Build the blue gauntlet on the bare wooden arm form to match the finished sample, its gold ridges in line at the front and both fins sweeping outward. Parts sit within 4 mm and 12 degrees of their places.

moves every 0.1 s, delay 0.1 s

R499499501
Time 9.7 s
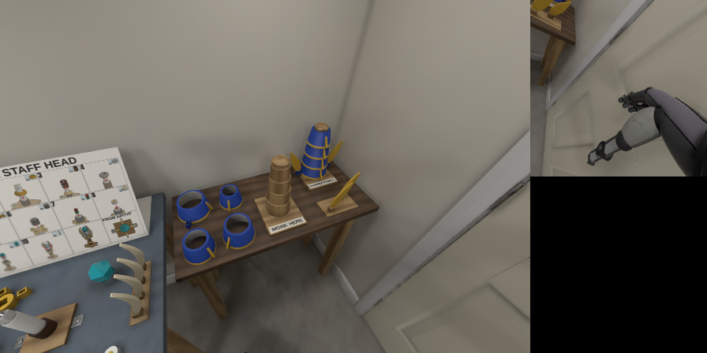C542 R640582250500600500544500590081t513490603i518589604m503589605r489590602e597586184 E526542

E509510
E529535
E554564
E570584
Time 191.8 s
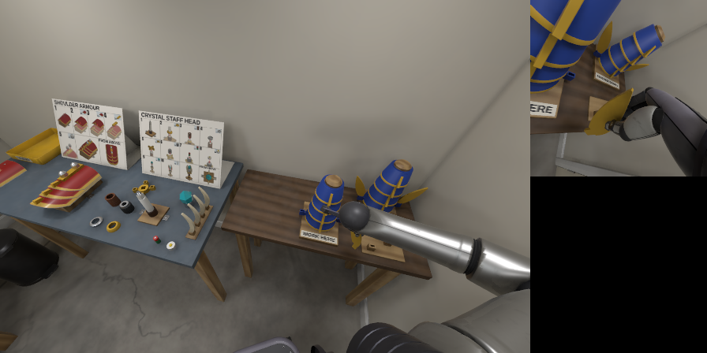C546 R570644328510599491577498564000t513533604i520545605m505544605r492536547e601578268 E485546

R452500511501480499500
R450500512501482500500
R450501512500483500500e478487539
R450501513500484500500
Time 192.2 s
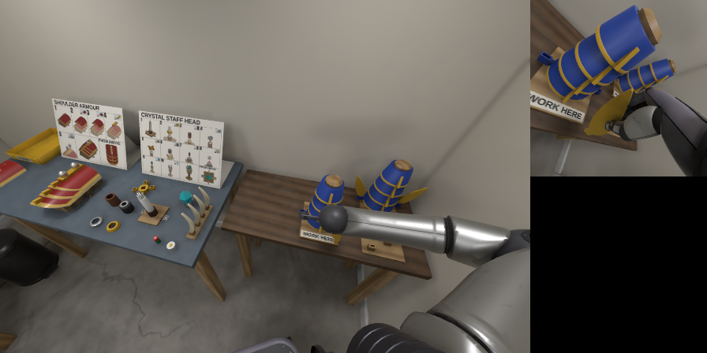C546 R553645332513599494561497580000t513533604i520545605m505544605r492536547e594572281 E485546

R451501515500484500500
R452501520501485500500
R455501524501487500500
R459501529501488500500
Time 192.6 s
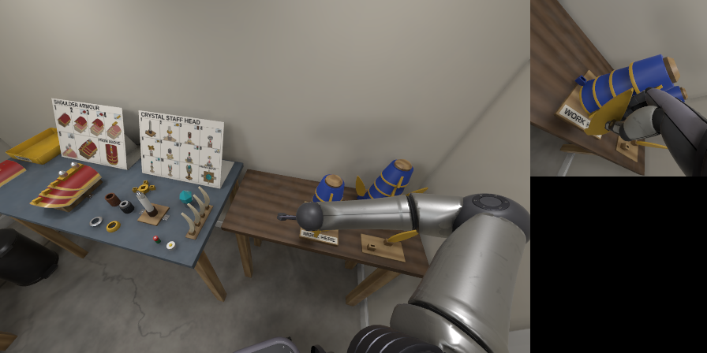C546 R537645339514599497545496589000t513533604i520545605m505544605r492536547e583568294 E485546

R464501534500488500500
R475502539500488500500
R486502543501488500500e484502512
R500504544501490500500
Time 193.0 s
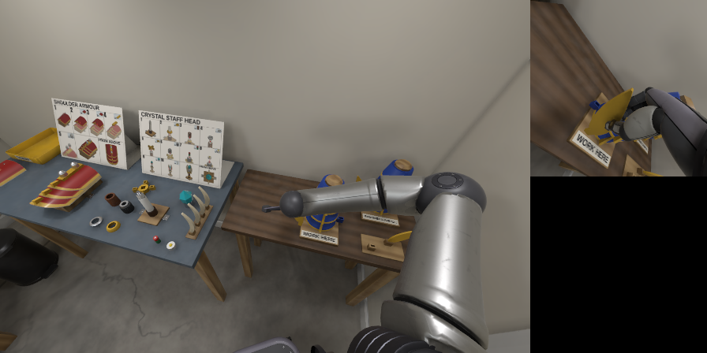C546 R527646352515599499532496595000t513533604i520545605m505544605r492536547e574567302 E485546

R510505542501493500500
R515506536501495500500
R515506529
R512506520501498500500
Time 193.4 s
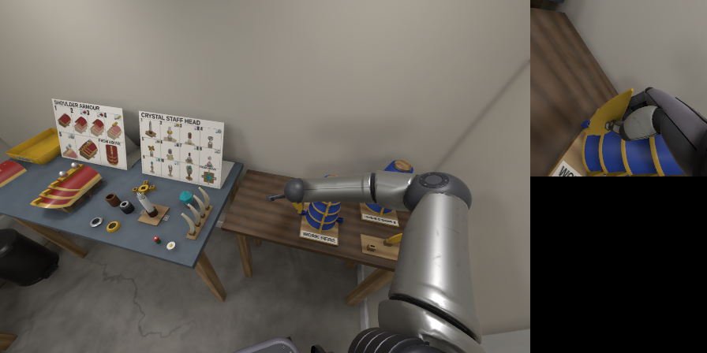C546 R531649365515599501525496597000t513533604i520545605m505544605r492536547e572569303 E485546

R509506513
R506504507
hold
hold
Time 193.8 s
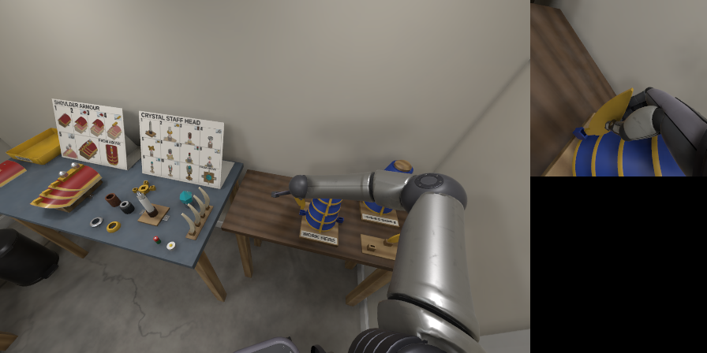C546 R534651369515599501524495597000t513533604i520545605m505544605r492536547e572570304 E485546

hold
R500500499t506539474
R500501499500499500500
R501503499
R501504499500498500500
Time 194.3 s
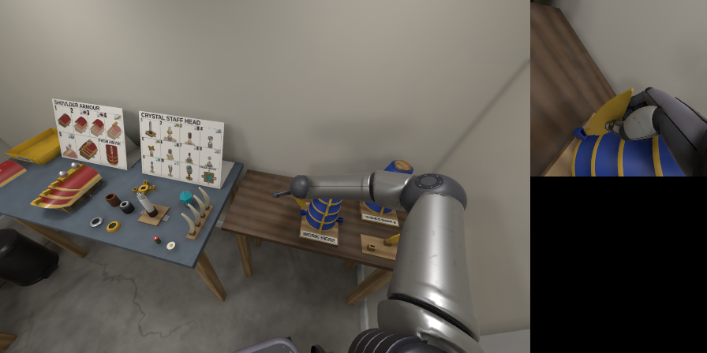C546 R534652369515599501523495597000t513533604i520545605m505544605r492536547e572570303 E485546

R501505499
R500505499
R500504499
hold
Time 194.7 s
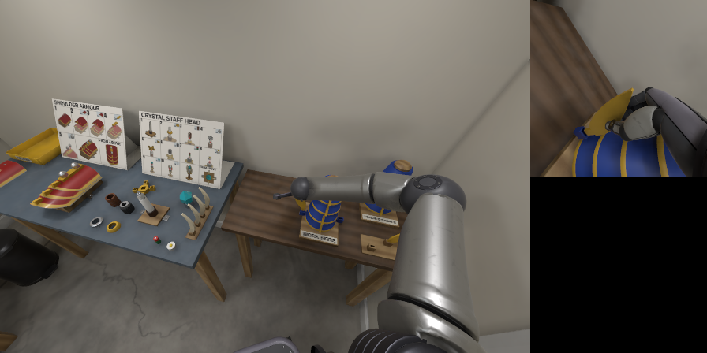C546 R534654369515599501522495597000t513533604i520545605m505544605r492536547e572571304 E485546

R499501499
R499500499
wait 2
R500500499
R500501499
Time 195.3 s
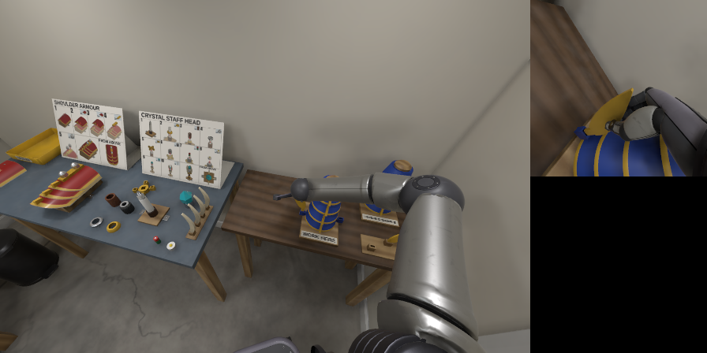C546 R534654369515599501522495597000t513533604i520545605m505544605r492536547e572571304 E485546

R500502499
R499503499500499500500
R499504499
R499504499
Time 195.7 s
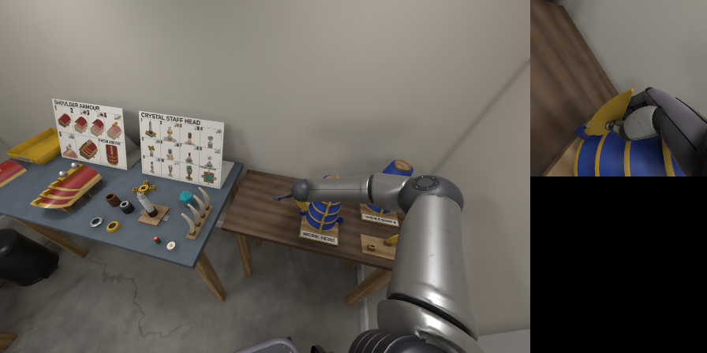C546 R534655369515599501522495598000t513533604i520545605m505544605r492536547e572572304 E485546

R500505499
R499505499
R499505499
R499504500
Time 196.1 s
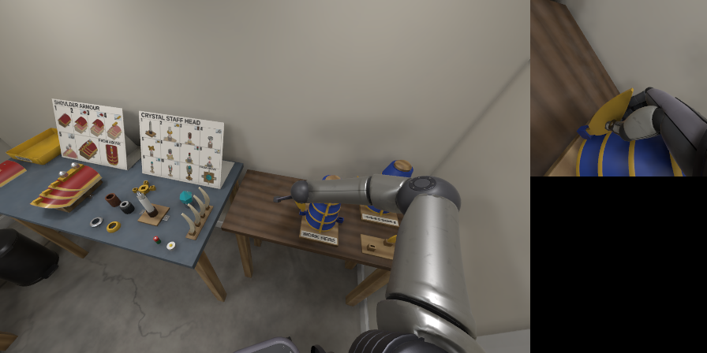C546 R534657369515599501521496598000t513533604i520545605m505544605r492536547e571573304 E485546

R500504500
R500503500
R499502499
R499501499
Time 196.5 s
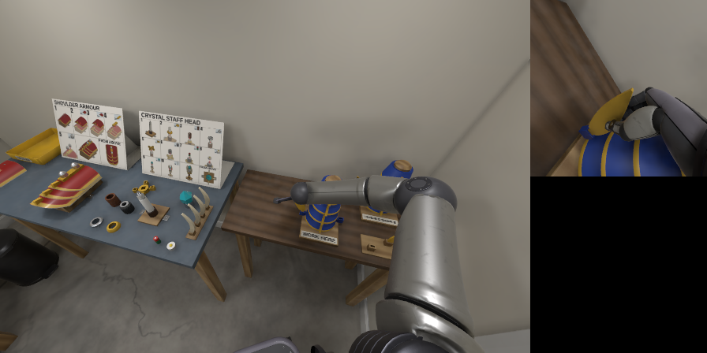C546 R535659369515599501521495598000t513533604i520545605m505544605r492536547e571573305 E485546

hold
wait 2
R499500499
hold
R499501499
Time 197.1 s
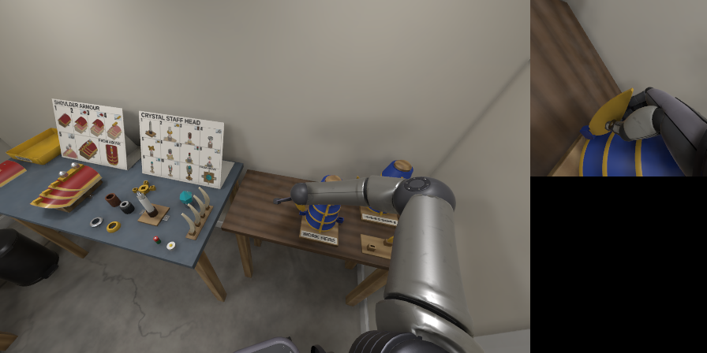C546 R534659369515599501521495598000t513533604i520545605m505544605r492536547e570573305 E485546

R499502499
R500502499
R500502499
hold
